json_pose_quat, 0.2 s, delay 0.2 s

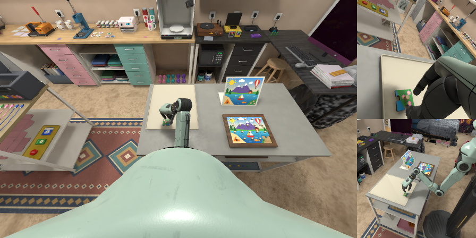R 552 66 70, 1 -1 -100, 63 78 0, 14, tips 19 33 149, 20 80 150, 8 52 90, -13 48 80. Base. Head 0 57. Camera 99 -18 774, 54 1 -84, 0 -100 -1
{"arm": {"position": [0.552, 0.066, 0.070], "rotation": [0.006, 0.335, 0.942, -0.004], "gripper": 0.014, "thumb": [0.019, 0.033, 0.149], "index": [0.020, 0.080, 0.150], "middle": [0.008, 0.052, 0.090], "ring": [-0.013, 0.048, 0.080]}, "base": [0.000, 0.000, 0.000], "head": [0.000, 1.000]}

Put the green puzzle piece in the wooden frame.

{"arm": {"position": [0.556, 0.084, 0.061], "rotation": [0.001, 0.227, 0.974, -0.002], "index": [0.021, 0.079, 0.150]}}
